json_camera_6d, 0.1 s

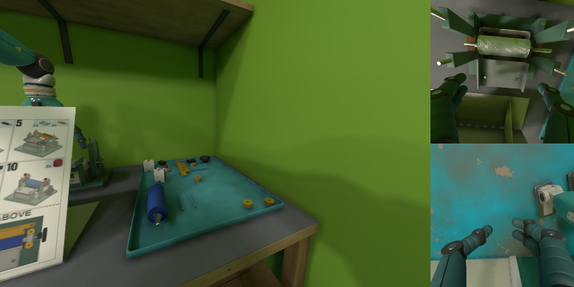R 99 776 -324, 0 98 19, -41 -17 90, 33, tips 0 -26 146, 12 24 147, -12 24 147. L -504 11 446, 0 98 19, 89 -9 45, 123, tips 0 71 145, 12 -69 147, -12 -69 147. Base. Head 46 11. Camera 1046, 0 -98 -19
{"right": {"position": [0.099, 0.776, -0.324], "rotation": [-0.913, 0.079, -0.401, -0.408, -0.174, 0.896], "gripper": 0.033, "thumb": [0.000, -0.026, 0.146], "index": [0.012, 0.024, 0.147], "middle": [-0.012, 0.024, 0.147]}, "left": {"position": [-0.504, 0.011, 0.446], "rotation": [-0.457, -0.173, 0.872, 0.889, -0.088, 0.449], "gripper": 0.123, "thumb": [0.000, 0.071, 0.145], "index": [0.012, -0.069, 0.147], "middle": [-0.012, -0.069, 0.147]}, "base": [0.000, 0.000, 0.000], "head": [0.801, 0.192]}

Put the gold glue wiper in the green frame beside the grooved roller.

{"right": {"position": [0.099, 0.776, -0.324], "rotation": [-0.913, 0.079, -0.401, -0.408, -0.174, 0.896], "gripper": 0.033, "thumb": [0.000, -0.026, 0.146], "index": [0.012, 0.024, 0.147], "middle": [-0.012, 0.024, 0.147]}, "left": {"position": [-0.493, -0.014, 0.448], "rotation": [-0.524, -0.163, 0.836, 0.852, -0.098, 0.514], "gripper": 0.123, "thumb": [0.000, 0.071, 0.145], "index": [0.012, -0.069, 0.147], "middle": [-0.012, -0.069, 0.147]}, "base": [0.000, 0.000, 0.000], "head": [0.801, 0.191]}
